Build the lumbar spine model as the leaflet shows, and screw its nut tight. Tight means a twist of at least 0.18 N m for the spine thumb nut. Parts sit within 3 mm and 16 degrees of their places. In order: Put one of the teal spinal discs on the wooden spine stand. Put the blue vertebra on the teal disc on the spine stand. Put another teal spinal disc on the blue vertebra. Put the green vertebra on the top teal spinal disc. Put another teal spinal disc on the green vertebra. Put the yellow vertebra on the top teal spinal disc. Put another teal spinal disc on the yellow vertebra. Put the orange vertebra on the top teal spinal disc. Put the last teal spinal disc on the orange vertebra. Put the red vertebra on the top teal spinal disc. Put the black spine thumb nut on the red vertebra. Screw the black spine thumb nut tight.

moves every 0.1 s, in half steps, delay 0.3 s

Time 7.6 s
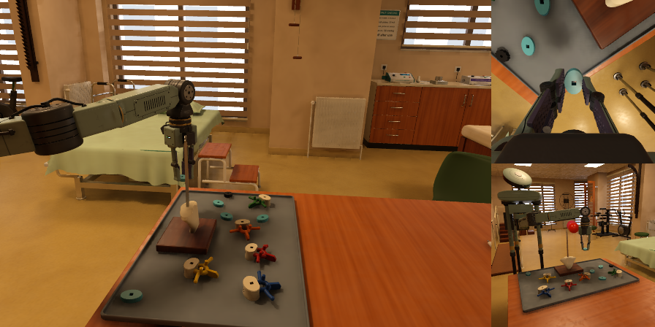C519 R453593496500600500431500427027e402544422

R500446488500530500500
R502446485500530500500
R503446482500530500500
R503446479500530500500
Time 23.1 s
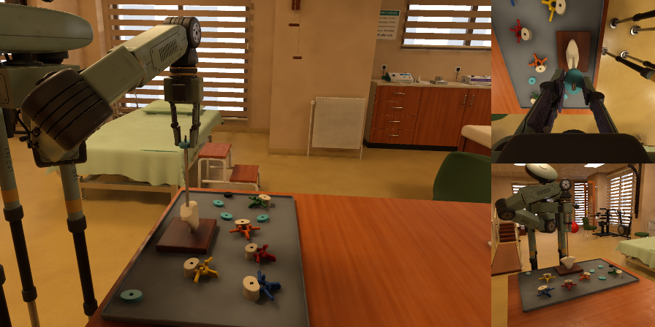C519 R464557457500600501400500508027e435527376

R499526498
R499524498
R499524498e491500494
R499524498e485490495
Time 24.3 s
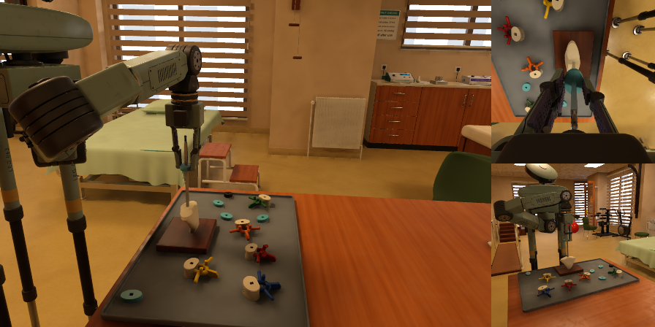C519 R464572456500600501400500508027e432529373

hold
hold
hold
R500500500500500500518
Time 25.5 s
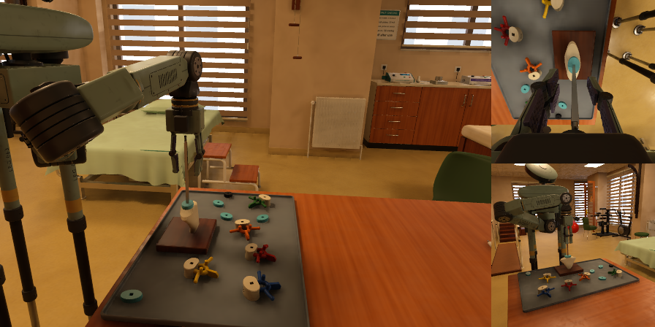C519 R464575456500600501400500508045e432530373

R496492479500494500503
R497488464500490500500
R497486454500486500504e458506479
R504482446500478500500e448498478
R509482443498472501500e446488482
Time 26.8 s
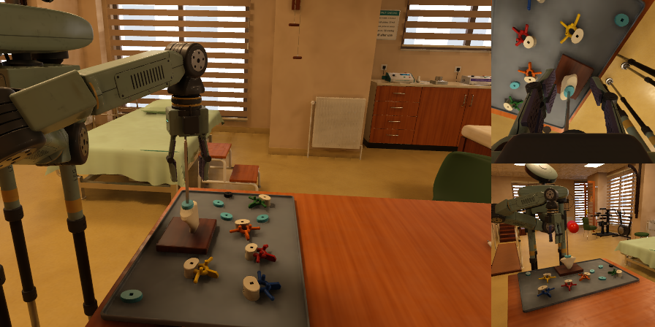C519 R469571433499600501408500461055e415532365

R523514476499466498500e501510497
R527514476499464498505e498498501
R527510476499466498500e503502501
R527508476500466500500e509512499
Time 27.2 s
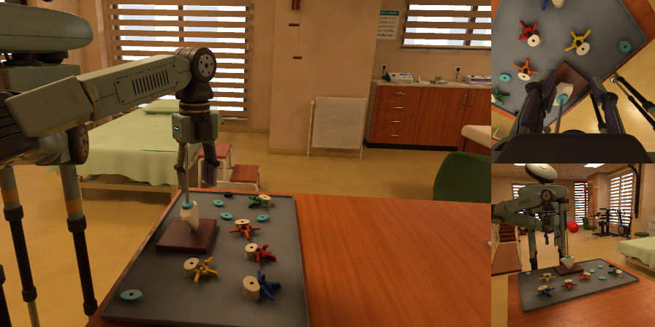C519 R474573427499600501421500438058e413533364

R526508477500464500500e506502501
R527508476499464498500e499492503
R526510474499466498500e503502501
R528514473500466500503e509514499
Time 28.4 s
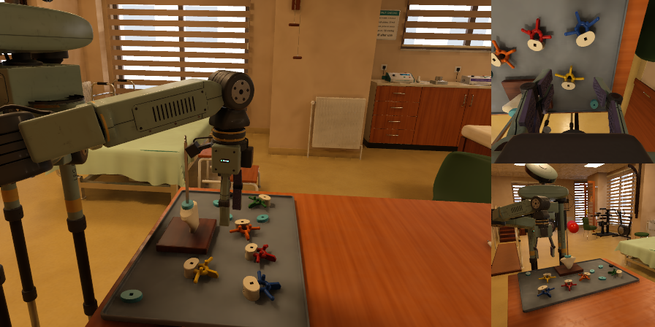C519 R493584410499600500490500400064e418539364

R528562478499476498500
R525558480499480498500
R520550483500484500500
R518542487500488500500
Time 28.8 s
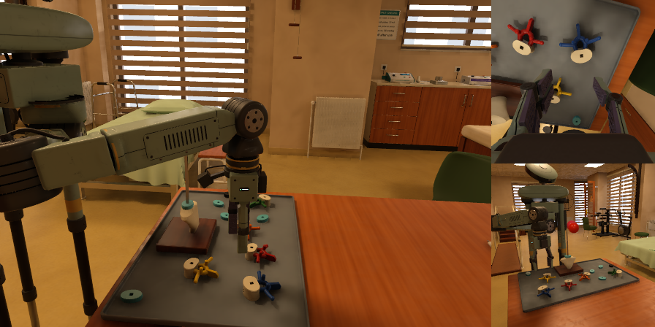C519 R500596405499600500513500401064e421547364

R513530490499492498500
R507522496499494498500
hold
hold
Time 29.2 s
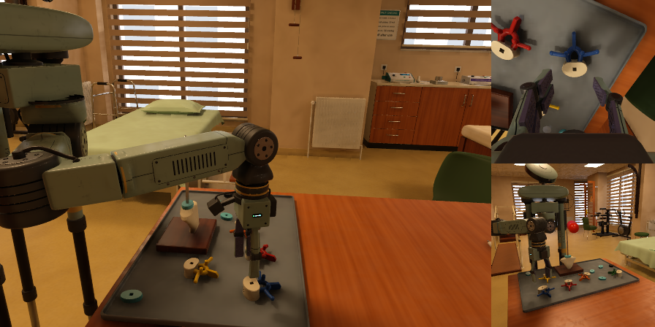C519 R505607401499600500525500403064e423553364

hold
R501504502
R501510502
R499516503
R498520501
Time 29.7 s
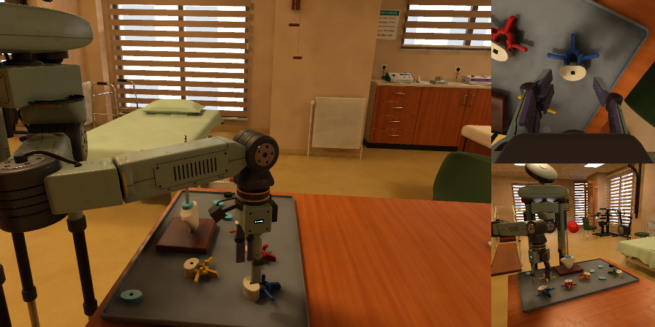C519 R505609401500600499526499404065e423554364

R500526500
R500530500
R501532502
R501528502
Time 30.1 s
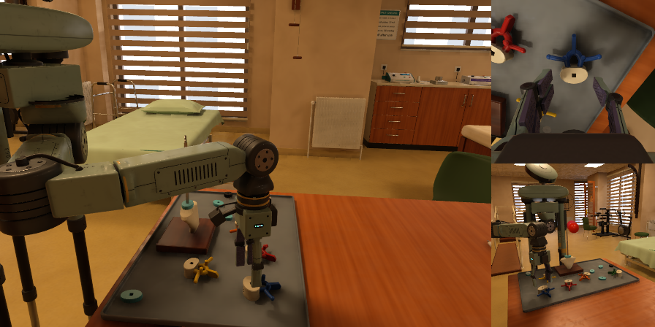C519 R505612401500600499526499404064e423556364

R500524500
R500520500
R500514500
R500510500
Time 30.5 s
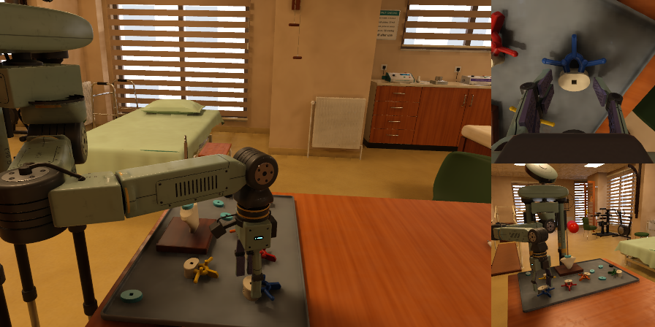C519 R505618401500600499526499404065e423559364

hold
hold
hold
R500500500500498500482
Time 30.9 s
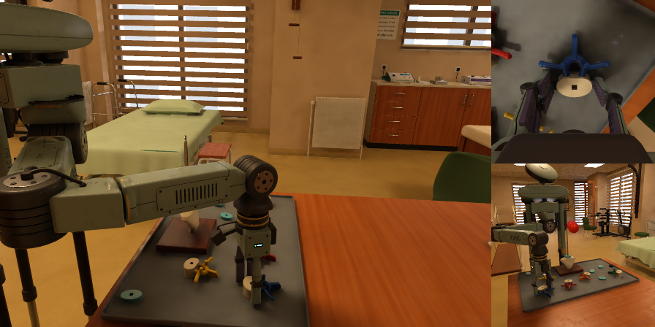C519 R505622401500600499526500404065e423561364

hold
hold
hold
hold
hold
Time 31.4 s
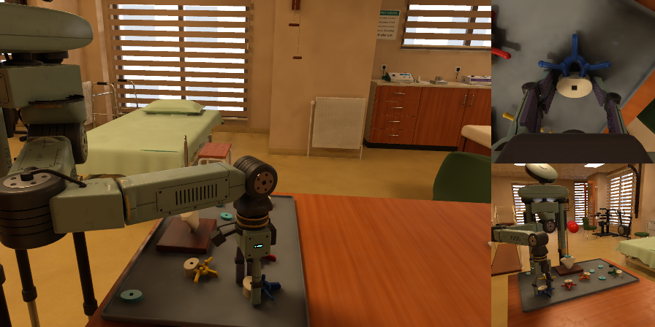C519 R505622401500600499527500404058e423561364

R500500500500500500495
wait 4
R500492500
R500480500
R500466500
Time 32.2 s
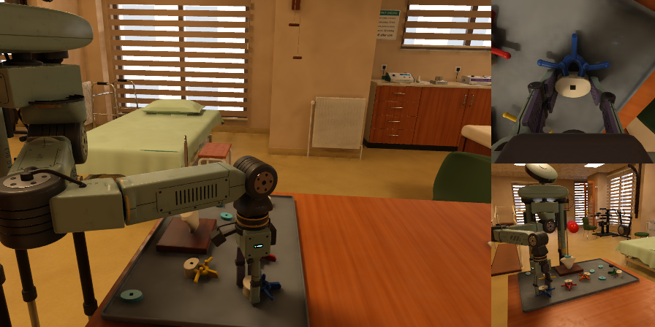C519 R505622401500600499527500404050e423561364

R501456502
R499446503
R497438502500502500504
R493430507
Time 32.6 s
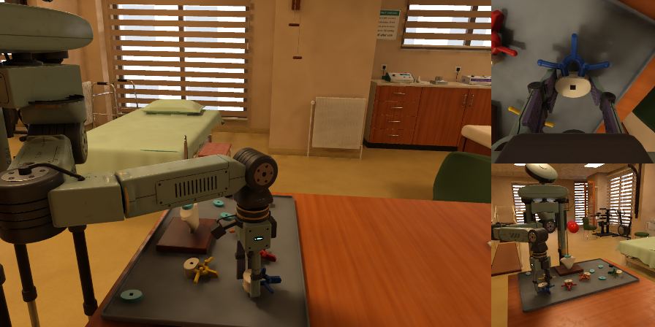C519 R505617401500600499527499404051e423559364

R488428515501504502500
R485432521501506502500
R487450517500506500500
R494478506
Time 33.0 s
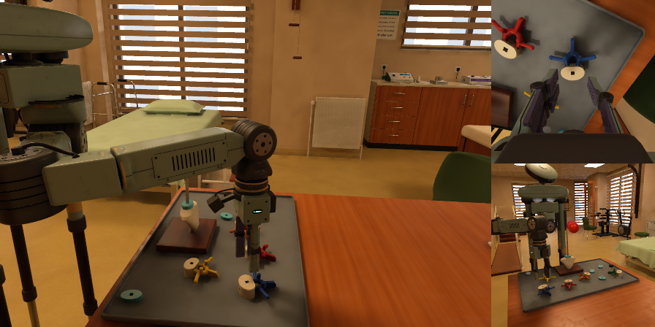C519 R504602403500600499526499403045e423552364

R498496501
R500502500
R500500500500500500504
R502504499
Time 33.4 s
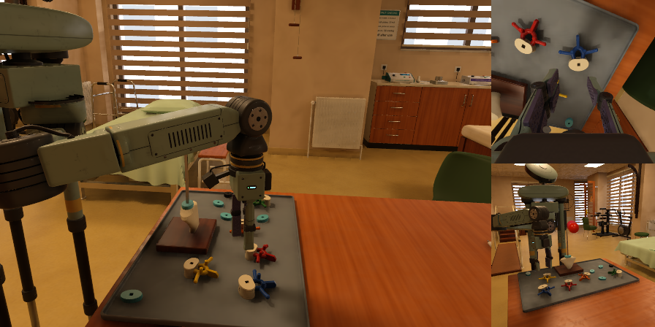C519 R502594405500600499523499403046e422546364

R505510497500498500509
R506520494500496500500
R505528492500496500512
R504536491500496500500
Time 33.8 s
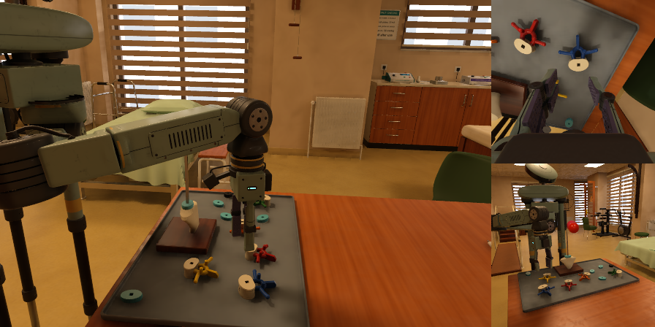C519 R502594405500600500523499403050e422546364

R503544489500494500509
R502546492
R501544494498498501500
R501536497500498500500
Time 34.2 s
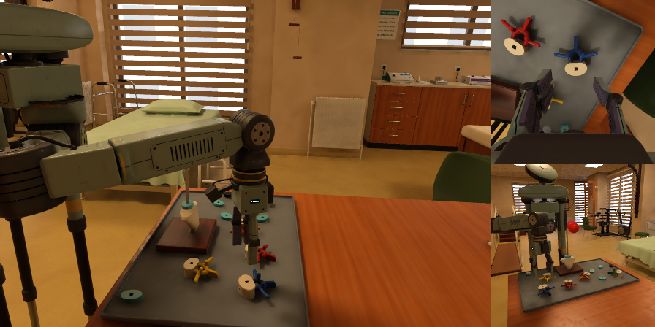C519 R503601403500600500526500403066e423549364

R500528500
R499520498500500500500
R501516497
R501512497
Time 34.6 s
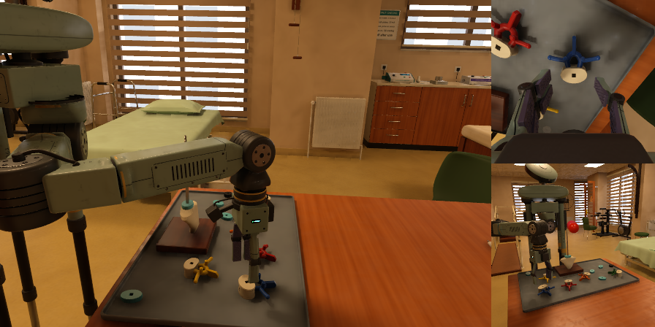C519 R503610402500600500528500404068e422554363

hold
hold
hold
hold
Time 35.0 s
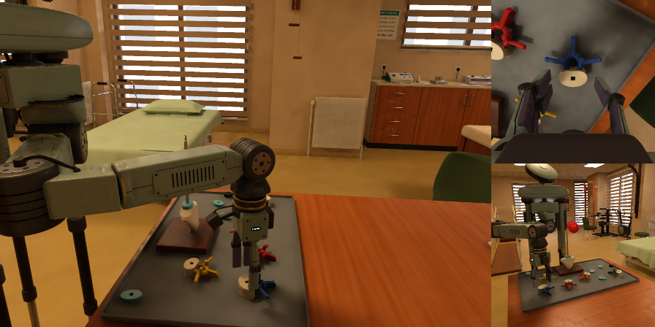C519 R503613402499600500528500404068e422556363

hold
hold
R500502500
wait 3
R500504500
R500508500500500500497
R498514501
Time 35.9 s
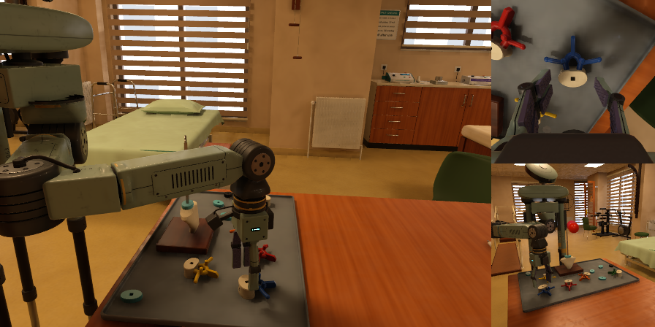C519 R503613402500600499528500404068e422556363

R498518501
R500524500
R500526500
R501522502
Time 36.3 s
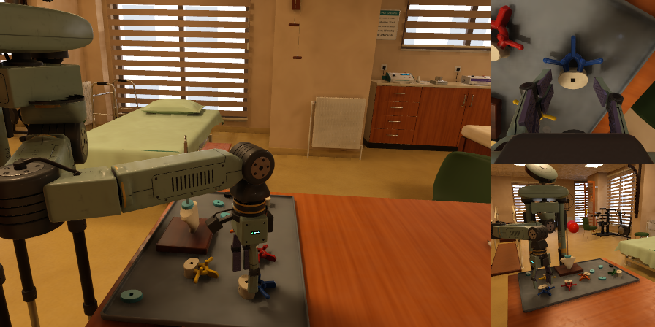C519 R503616402500600500528500404065e422557363

R501516502
R501512502
R500510500500502500500
hold
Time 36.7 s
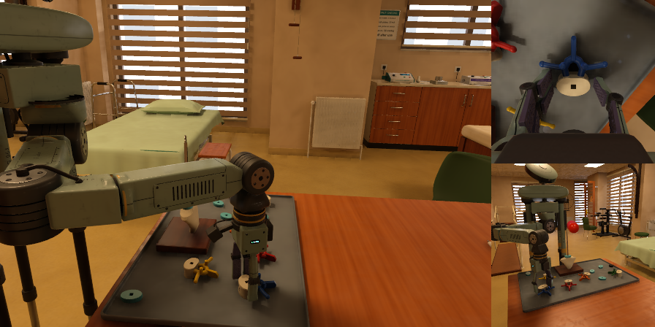C519 R504621402500600499528500404065e422559363

hold
hold
R500500500500500500475
hold
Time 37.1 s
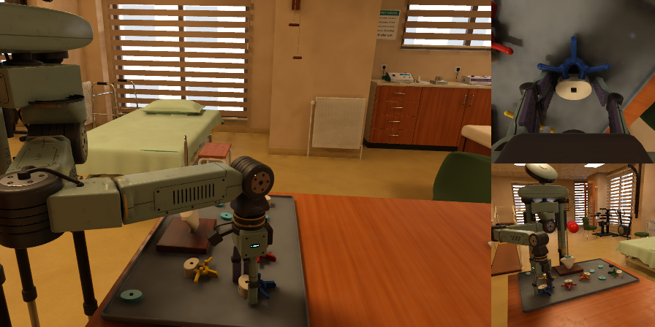C519 R503622402499600500527500404065e422560363

hold
hold
hold
hold
hold
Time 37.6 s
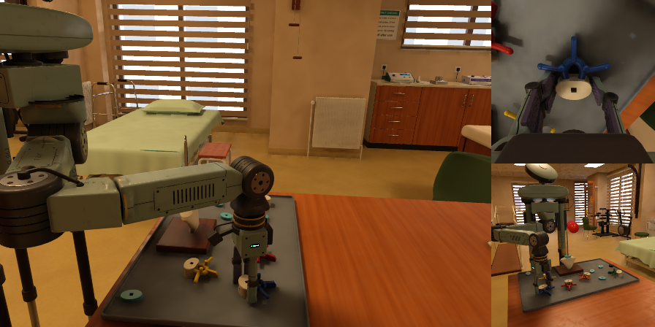C519 R503622402499600500527500404052e422560363

hold
hold
hold
hold
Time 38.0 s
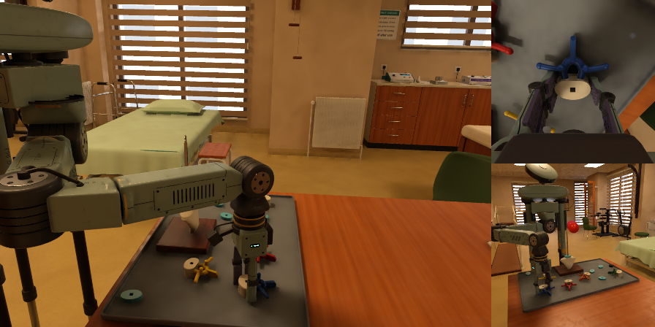C519 R503622402499600500527500404050e422560363

hold
R500498500
R500496500
R499492498
R499490498
R500490500
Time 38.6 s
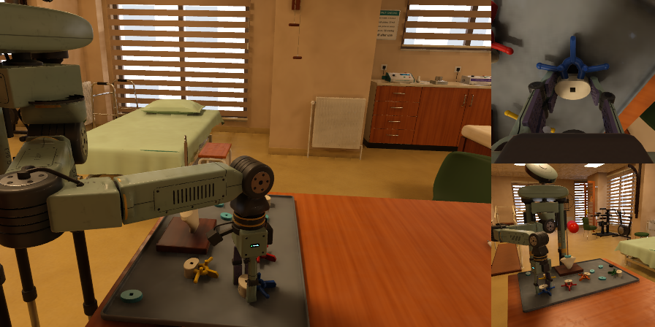C519 R503622402499600500527500404049e422560363

R500490500
R500490500
R502492499
R500494500
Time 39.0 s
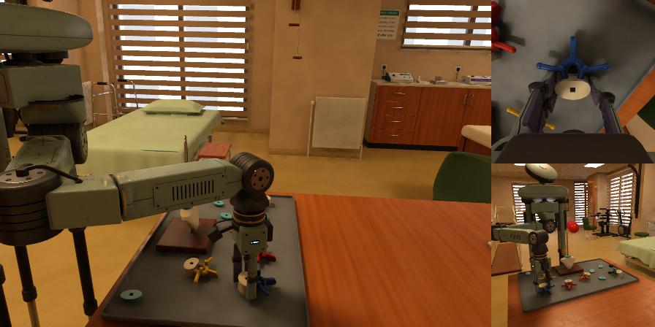C519 R503620402499600500527500404049e422559363

R500494500
R500496500
hold
hold
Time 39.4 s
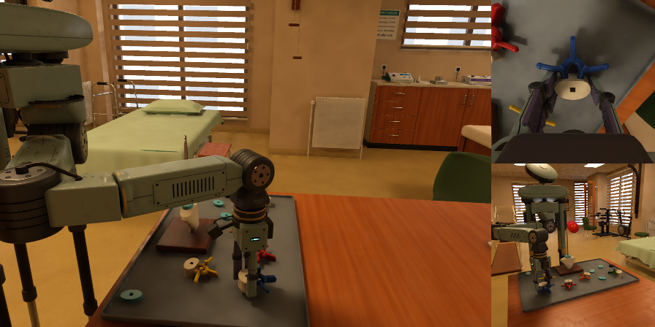C519 R503619402499600500527500404049e422558363

R500494500
R500486500
R500478500
R498472501
R498464501
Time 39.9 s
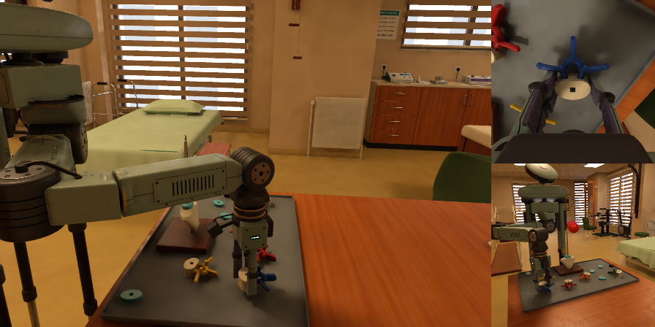C519 R503617402499600500527500404049e422558363

R498458501
R496450505
R492446510500502500500
R486442516500506500500
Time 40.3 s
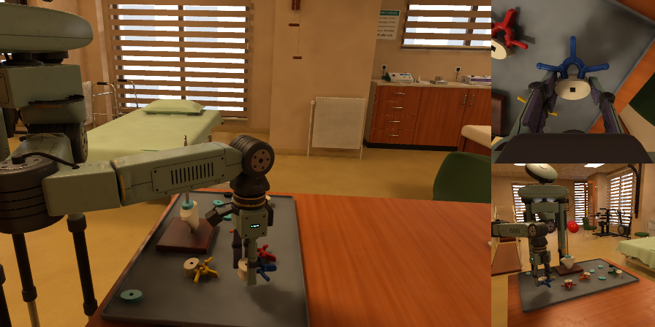C519 R503611402500600499527500404049e422555363

R483438522500508500500
R481440526501508502500
R479442527501508502500
R480442529501510502500
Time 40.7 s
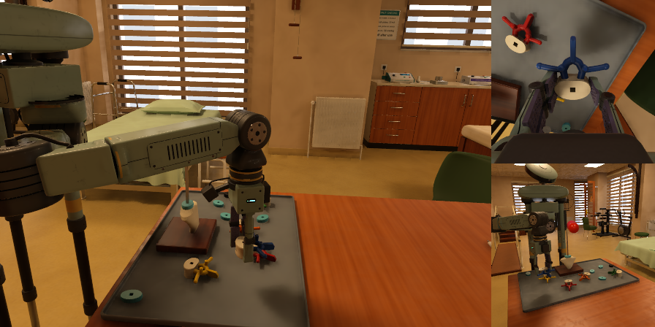C519 R501598405500600499524499403049e421549364

R479444530500510500500
R478446533500510500500
R479446534501510502500
R482444535501510502500
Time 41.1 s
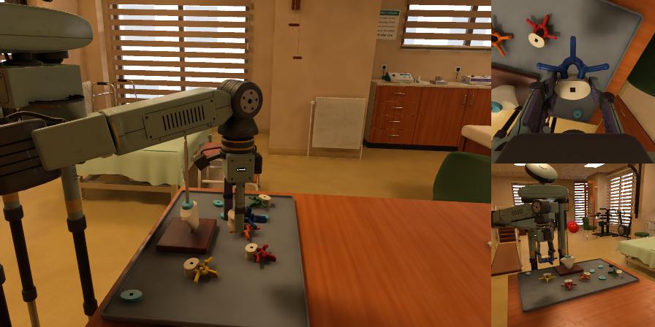C519 R497585411500600500518500402049e421541365

R482444532500510500500
R481442533500512500500
R479442534501510502500
R477444535501510502500
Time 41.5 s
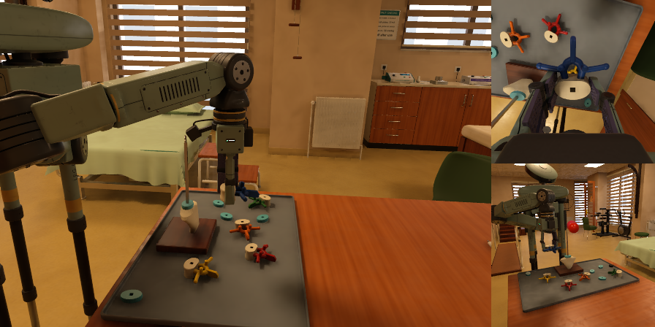C519 R492573419499600500510500401049e421534367

R476444534500510500500
R478446533500510500500
R477452531501510502500
R473458536501508502500
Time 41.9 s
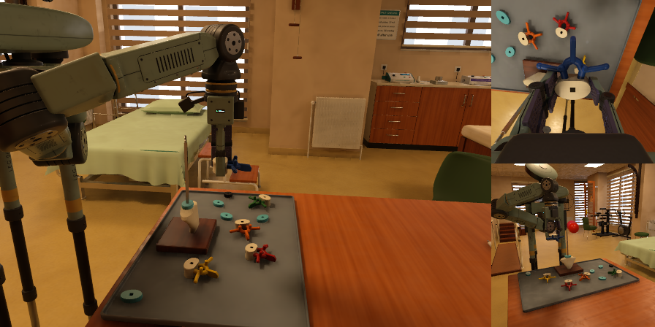C519 R487561426499600500502500400049e421526370

R465460543500506500500
R461468548500506500500
R460476549
R462484549501502502500
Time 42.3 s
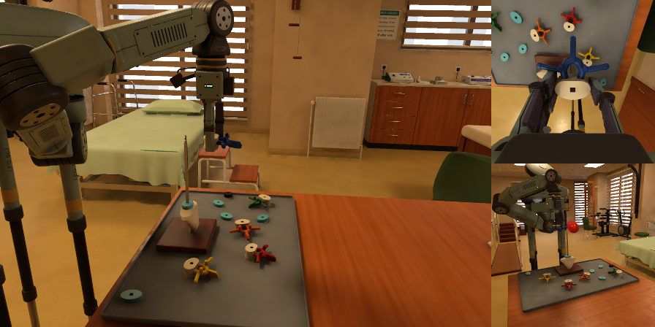C519 R481550434499600500495500400049e421519373

R462488549
R463492547e510490513
R464496541e520504506
R470500535e520504506
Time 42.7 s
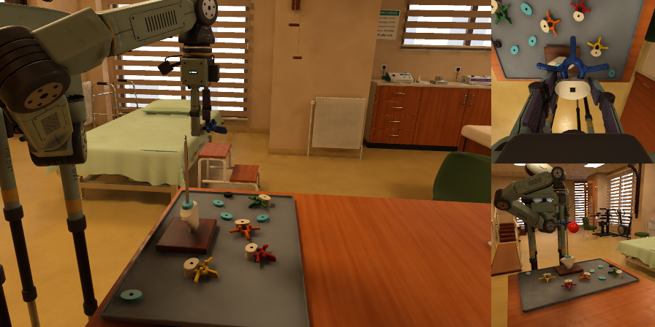C519 R473545445499600500492500400049e421513376

R476504534
R486514523
R492522510
R497520502
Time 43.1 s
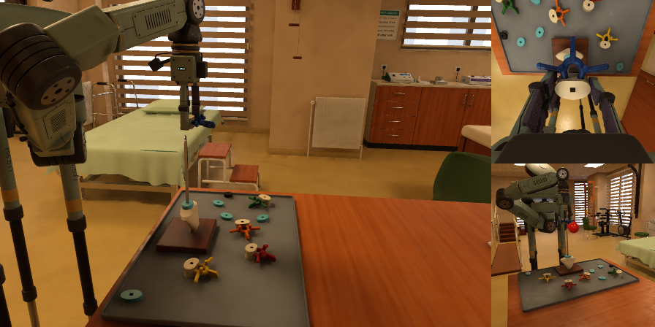C519 R466545453499600500493500400049e424512378

R500514500
hold
hold
hold
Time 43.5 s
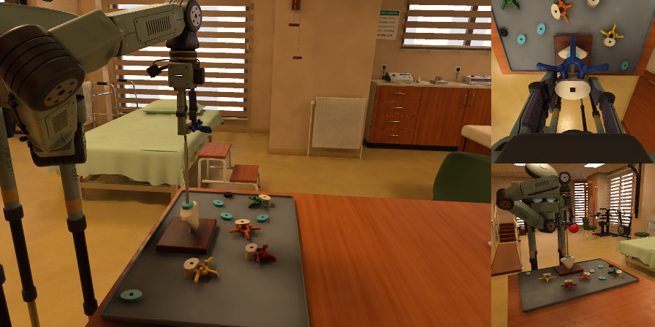C519 R464549456499600500493500400049e425512379

R500502500
R498504501
R499506503
R501508502
R500510500
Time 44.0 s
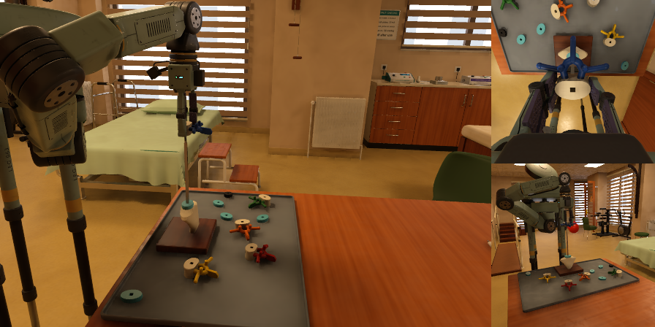C519 R464549456499600500493500400049e425513378

R500508500
R500506500
R499506503
hold
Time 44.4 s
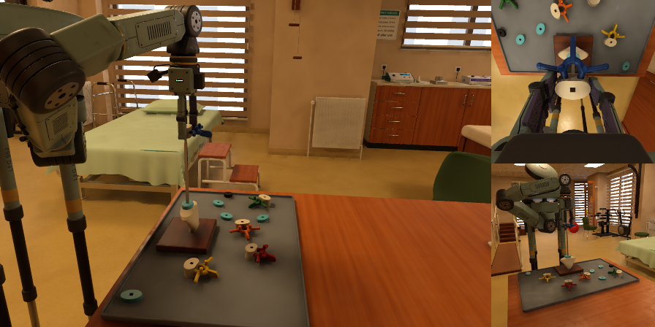C519 R464551456499600500493500400049e425513378

R500500500
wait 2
R502502499
R501502497
R501504497
